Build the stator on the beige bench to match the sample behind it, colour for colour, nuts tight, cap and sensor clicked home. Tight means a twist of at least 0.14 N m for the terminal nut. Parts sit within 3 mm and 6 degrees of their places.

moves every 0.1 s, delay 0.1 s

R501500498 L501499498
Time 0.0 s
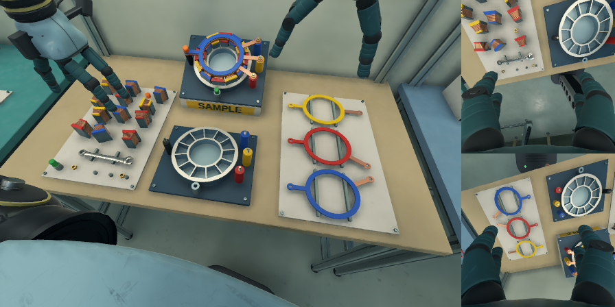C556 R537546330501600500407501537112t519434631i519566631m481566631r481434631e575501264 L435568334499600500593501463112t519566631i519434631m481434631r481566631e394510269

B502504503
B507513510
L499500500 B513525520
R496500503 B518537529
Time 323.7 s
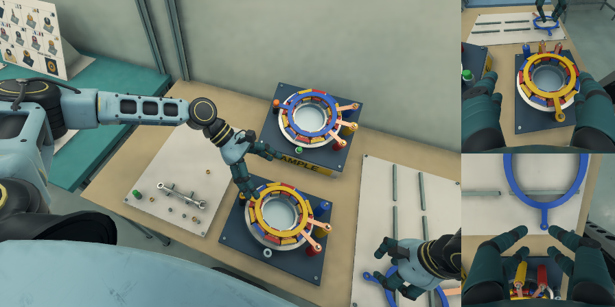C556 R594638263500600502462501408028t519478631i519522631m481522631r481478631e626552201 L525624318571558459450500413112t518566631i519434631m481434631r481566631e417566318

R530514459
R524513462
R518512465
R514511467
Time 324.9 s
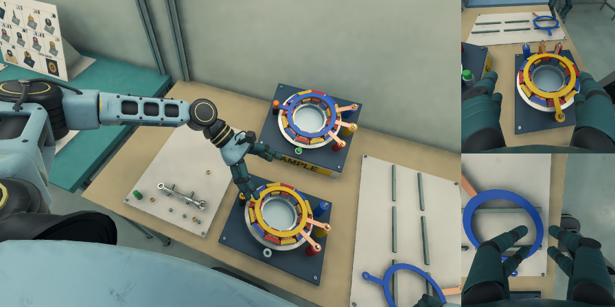C556 R610649237500600501462501408028t519478631i519522631m481522631r481478631e614551174 L525625318570558459450500413112t518566631i519434631m481434631r481566631e417566318

hold
hold
R498499500
hold
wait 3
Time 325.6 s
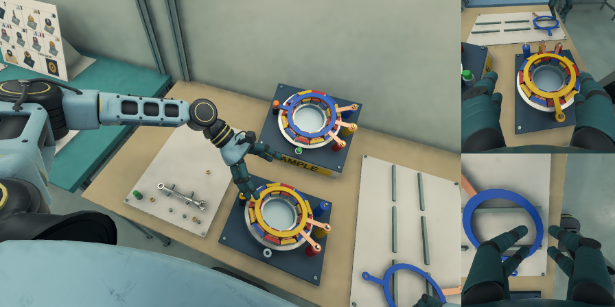C556 R610649238500600501462501408028t519478631i519522631m481522631r481478631e614551175 L525625318570558459450500413112t518566631i519434631m481434631r481566631e417566318

R499504499
R500508499t500501500m500499500r500502500
R500512499i500499500r500501500e508499510
R501514499i500500501e509498513
R501515499t500506498i500492498m500492498r500508497e510498514
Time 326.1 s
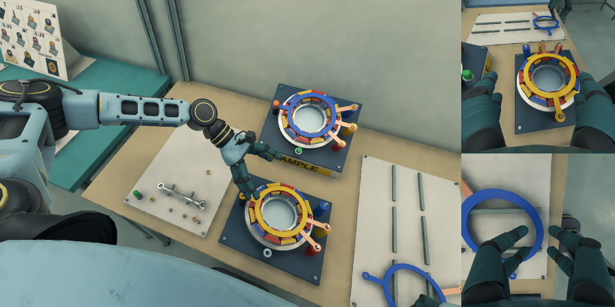C556 R610652237500600500462500408027t519479631i519522631m481521631r481479631e616550177 L525625318570558459450500413112t518566631i519434631m481434631r481566631e417566318

R500514499t500502500i500497500m500498500r500502500e509499513
R499511499t500506498i500491497m500491497r500509497
R499507500t500499501i500501501m500501501r500498501
R499504500
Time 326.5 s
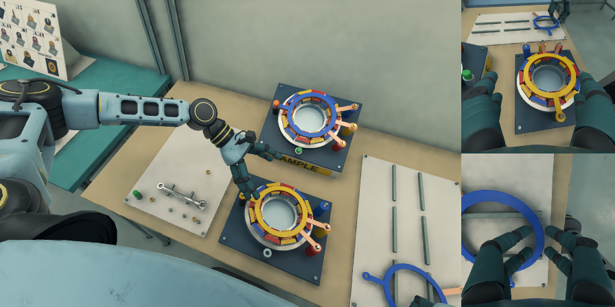C556 R610656237500600501462501408016t519483630i519516630m481515630r481485630e618550180 L525625318570558459450500413112t518566631i519434631m481434631r481566631e417566318

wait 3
Rm500501500
hold
Rt500505500i500495500m500495500r500505500
hold
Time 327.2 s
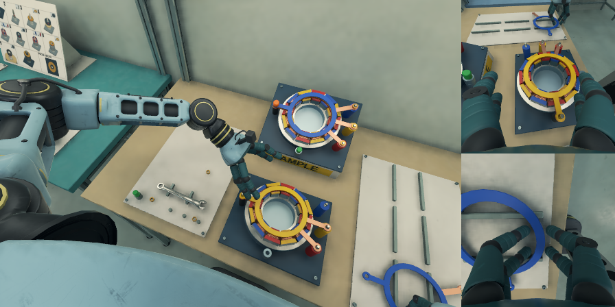C556 R610656237500600501462501408022t519481631i519519631m481519631r481481631e618550181 L525624318570558459450500413112t518566631i519434631m481434631r481566631e417566318

Rt500506500i500495500
Rt500506500i500495500m500495500r500505500
Rt500505500i500495500m500495500r500505500
Rt500500499i500499500m500499500r500505500
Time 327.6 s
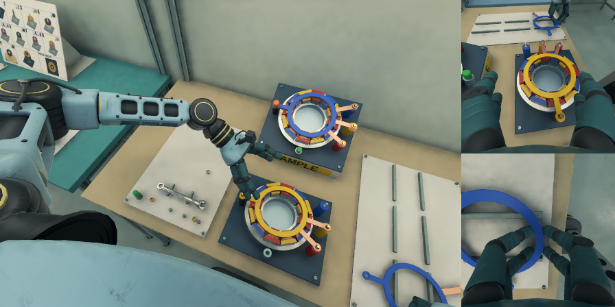C556 R610656237500600501462501408010t519488632i519514632m481514632r481487631e618550181 L525624318570558459450500413112t518566631i519434631m481434631r481566631e417566318

Rt500505498i500492497m500493497r500506498
Rt500512494i500482491m500482491r500516492
Rt500519491i500472485m500472485r500525486
Rt500519490i500472484m500472484r500527484
Rr500526485
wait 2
Ri500472484
hold
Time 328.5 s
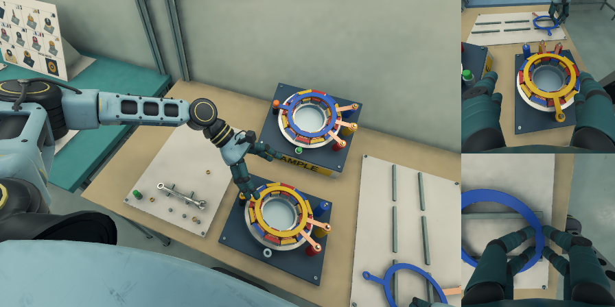C556 R610656237500600501462500408007t518489630i519512631m481512631r481489631e618550181 L525624318570558459450500413112t518566631i519434631m481434631r481566631e417566318

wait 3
R499497500
R499495500
R500493500
R500491499
R499490499
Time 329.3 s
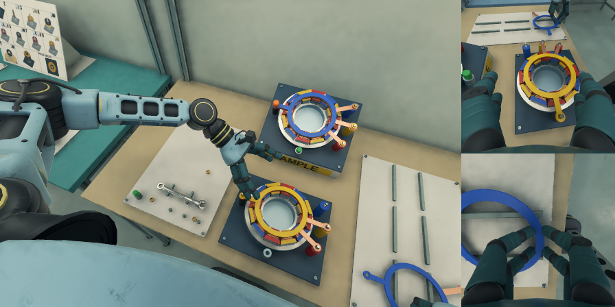C556 R610655237500600500462500408007t518489630i519512631m481512631r481489631e618550180 L525624318570558459450500413112t518566631i519434631m481434631r481566631e417566318

R499489499
R499490499
R499492499
R499494499
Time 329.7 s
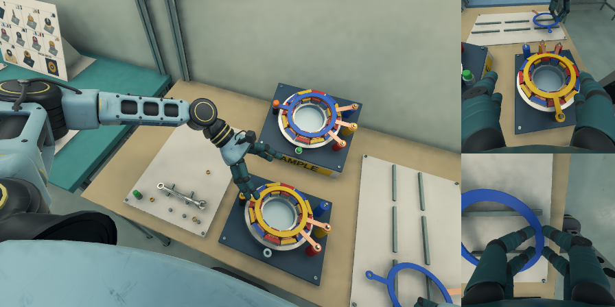C556 R610652237500600500462500408007t518489630i519512631m481512631r481489631e616549178 L525624318570558459450500413112t518566631i519434631m481434631r481566631e417566318

hold
Rt501517492r500526484
hold
hold
R498496503
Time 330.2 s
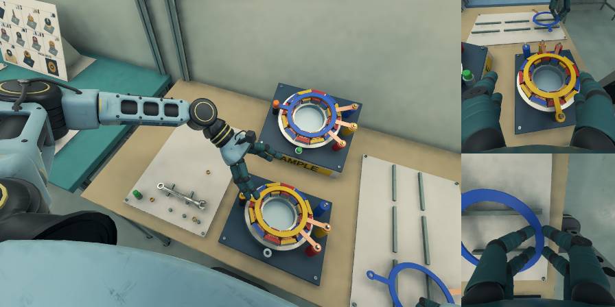C556 R610651237500600500462500408007t519489630i519512631m481512631r481489631e616549178 L525624318570558459450500413112t518566631i519434631m481434631r481566631e417566318

R497492508501500500500
R496486514
R495481519502500499500
R495479523
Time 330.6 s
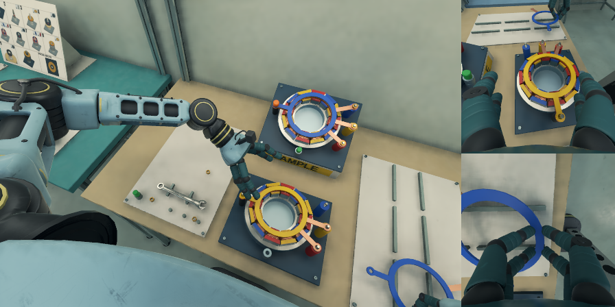C556 R610649240500600501462501408007t519489630i519512631m481512631r481489631e616549178 L525624318570558459450500413112t518566631i519434631m481434631r481566631e417566318

R493478525
R489479528
R485480530501499500500
R482481532
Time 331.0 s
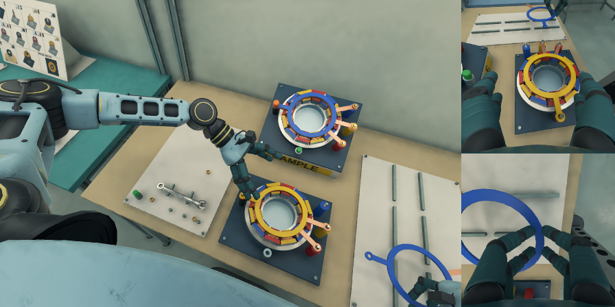C556 R608642248501600502462502408007t519489630i519512631m481512631r481489631e618550181 L525624318570558459450500413112t518566631i519434631m481434631r481566631e417566318

R481481532
R480481532501500500500
R478482531502500499500
R473486530
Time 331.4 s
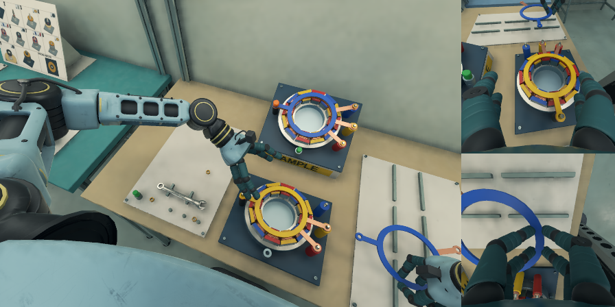C556 R601636260501600503462503407007t519489630i519512631m481512631r481489631e623551192 L525625318570558459450500413112t518566631i519434631m481434631r481566631e417566318

R468489529
R464492529
R461494529
R459496527501500500500
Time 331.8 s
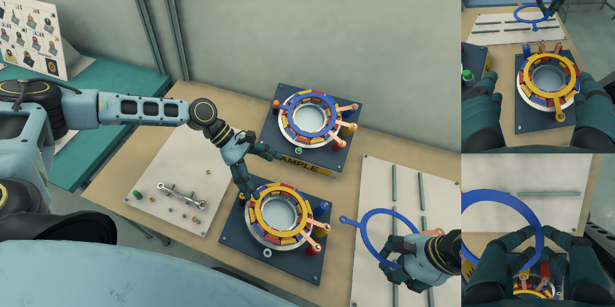C556 R592633268501600503463504407007t519489630i519512631m481512631r481489631e626553201 L525624318570558459450500413112t518566631i519434631m481434631r481566631e417566318

R456497524e503505554
R454498521502500500500e499504555
R453498519
R452498517
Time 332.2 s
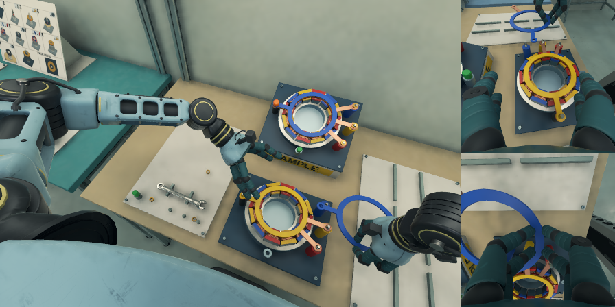C556 R579632275502600504462504407007t519489630i519512631m481512631r481489631e628554218 L525624318570558459450500413112t518566631i519434631m481434631r481566631e417566318

R452498516
R451499515
R451499514
R450500511
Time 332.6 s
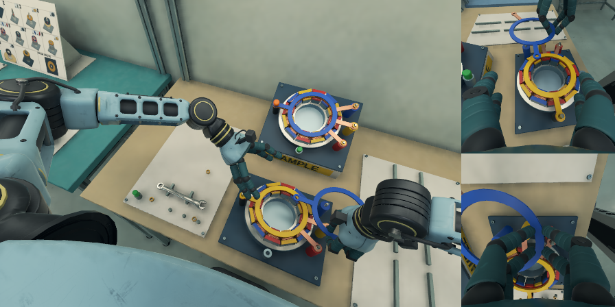C556 R565632281502600505462505407007t519489630i519512631m481512631r481489631e625556235 L525624318570558459450500413112t518566631i519434631m481434631r481566631e417566318

R451500509
R450500507
R451500506
R455501504e470508538
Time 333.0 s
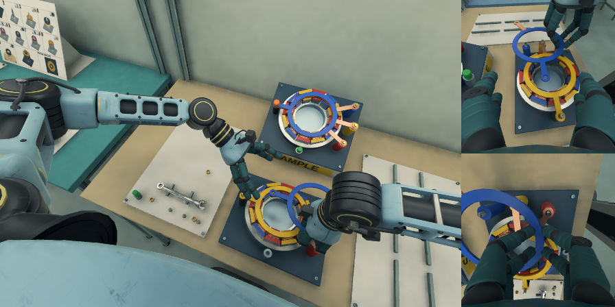C556 R547632284502600505462505407007t519489630i519512631m481512631r481489631e615560254 L525624318570558459450500413112t518566631i519434631m481434631r481566631e417566318

R461503502
R467505501
R473506500
R478505500
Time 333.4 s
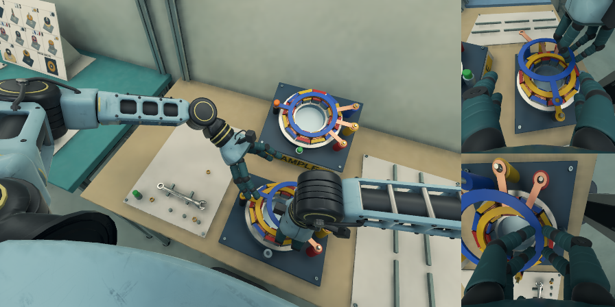C556 R537633285502600505463505407007t519489630i519512631m481512631r481489631e609562261 L525624318571558459450500413112t518566631i519434631m481434631r481566631e417566318

R484504500
R489502499
hold
hold
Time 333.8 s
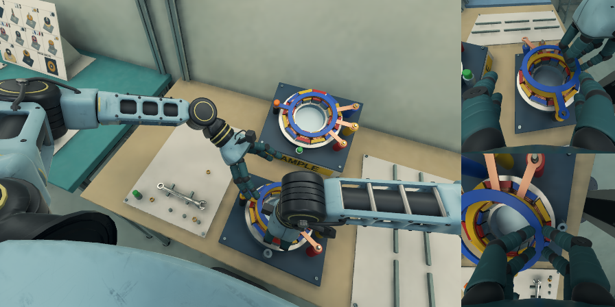C556 R532635286502600505463505407007t519489630i519512631m481512631r481489631e604565266 L525624318571558459450500413112t518566631i519434631m481434631r481566631e417566318

Rt500516493r500527484
hold
hold
hold
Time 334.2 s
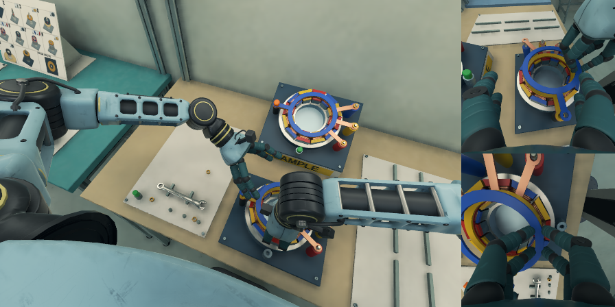C556 R532635286502600505463505407007t518489631i519512631m481512631r481489631e603565266 L525624318571558459450500413112t518566631i519434631m481434631r481566631e417566318

R501500499
R502500499
hold
hold
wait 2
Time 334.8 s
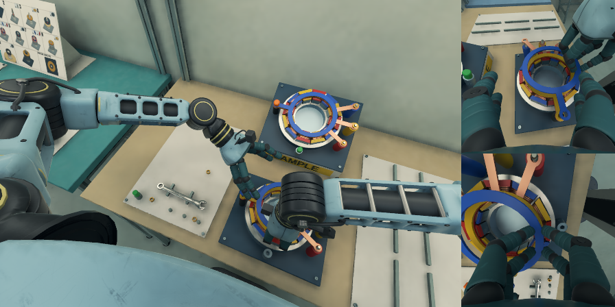C556 R532635286501600505463505407007t518489631i519512631m481512631r481489631e604565265 L525624318571558459450500413112t518566631i519434631m481434631r481566631e417566318

R500500499501500499500
R499501499502500499500
R499502499502501498500
R499502499502501499500
R500501499502501499500
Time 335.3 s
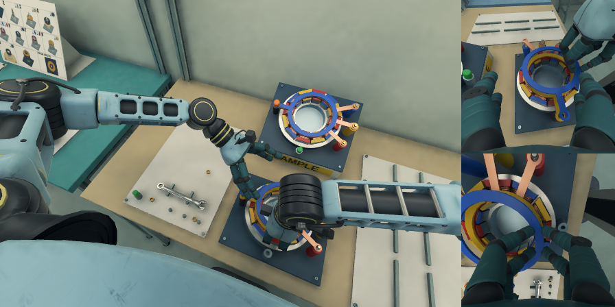C556 R532635286503600506462507408007t518489631i519512631m481512631r481489631e603565266 L525624318571558459450500413112t518566631i519434631m481434631r481566631e417566318

hold
R500500499
hold
hold
R500501499
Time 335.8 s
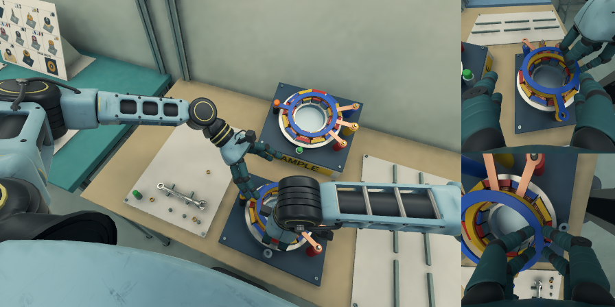C556 R532636286503600507462508408007t518489631i519512631m481512631r481489631e603565266 L525624318571558459450500413112t518566631i519434631m481434631r481566631e417566318

R500502498
R500503498
R500503498
R500503499
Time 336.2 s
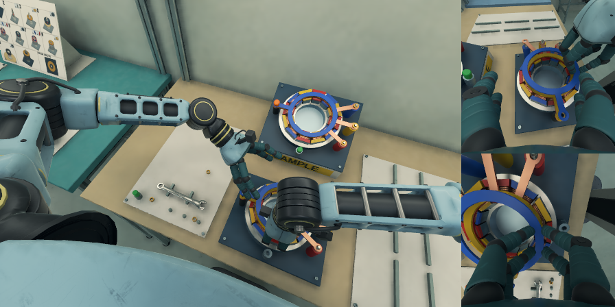C556 R532637286503600507462508408007t518489631i519512631m481512631r481489631e603566266 L525624318571558459450500413112t518566631i519434631m481434631r481566631e417566318

R500503499
R500503499
R500504499
R501504499
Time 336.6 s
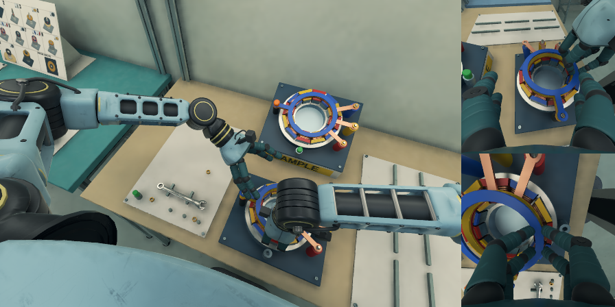C556 R532638286503600507462508408007t518489631i519512631m481512631r481489631e603566266 L525624318571558459450500413112t518566631i519434631m481434631r481566631e417566318

R501504498
hold
Rt500517492r500527482
hold
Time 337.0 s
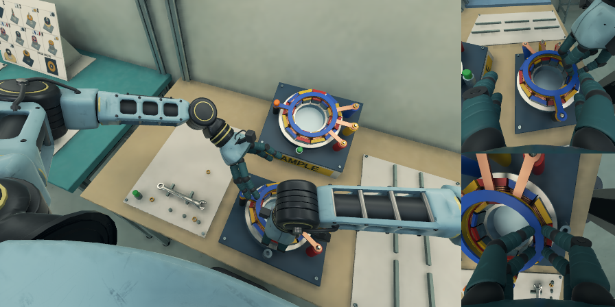C556 R532639286503600507462508408007t518489631i519512631m481512631r481489631e602567266 L525624318571558459450500413112t518566631i519434631m481434631r481566631e417566318

hold
R500500499
R500501499
R499502499
hold
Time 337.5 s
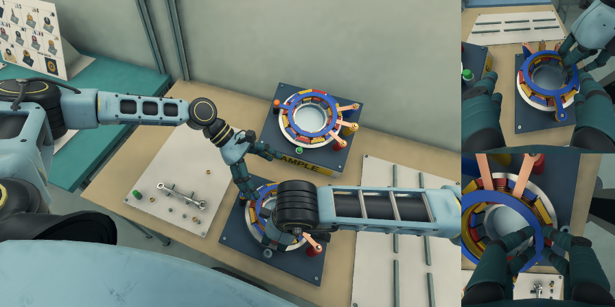C556 R532639286503600507462508408007t518489631i519512631m481512631r481489630e602567266 L525624318571558459450500413112t518566631i519434631m481434631r481566631e417566318

R500501499
hold
hold
hold
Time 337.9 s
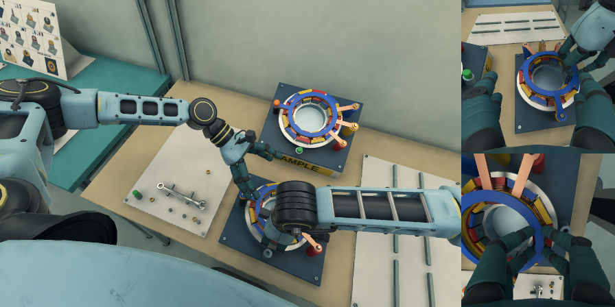C556 R532640286503600507462508408007t518489631i519512631m481512630r481489630e602567266 L525624318571558459450500413112t518566631i519434631m481434631r481566631e417566318

Rt500509497i500486494m500486494r500515493
Rt500501500i500501500m500499500r500499500
Rt500498500i500502500m500502500r500498500
Rt500496500i500504500m500504500r500496500
R500500499t500493500i500506500m500507500r500494500
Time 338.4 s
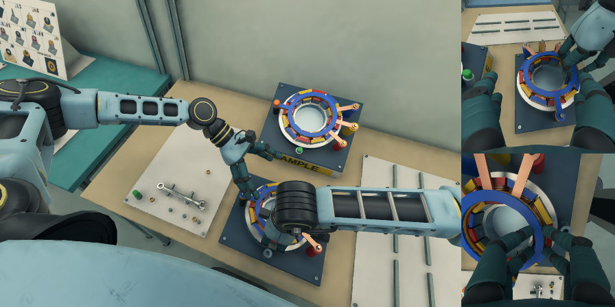C556 R532640286503600507462508408012t518486631i519514631m481514631r481486631e602567266 L525624318571558459450500413112t518566631i519434631m481434631r481566631e417566318

Rt500493500i500507500m500507500r500493500
Rt500496499i500505500m500505500r500496500
Ri500502500m500502500
Rt501500500
